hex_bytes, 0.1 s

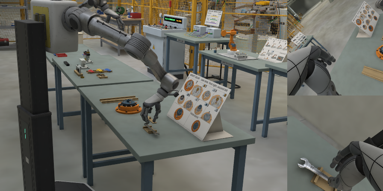R 51 679 1854, -5 100 1, -93 -4 -38, 23, tips 15 31 134, 25 70 136, 7 70 135, -11 43 72. L -207 276 2587, 0 100 0, -98 0 22, 104, tips 9 10 133, 25 -112 135, 6 -113 135, -11 -113 131. Base. Camera 743, 0 28 96, 100 -2 0

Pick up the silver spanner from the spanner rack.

80A80C85A7FB8007E3C8C800800800800800800800800800800800800800800800800800800000800800800800800800800800800800800800800800800
